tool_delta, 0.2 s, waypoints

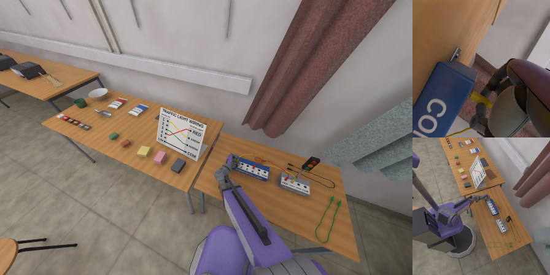R 241 857 538, 93 24 26, -27 1 96, 0, tips 17 37 104, 19 58 104, 7 32 70, -8 28 65, -17 31 56. Base. Head 23 49. Camera 927, 0 75 66, 100 0 0

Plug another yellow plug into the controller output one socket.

R504499501500500500501t502512493i503486490m500500500r500500499l500500501 B500500500 E500500
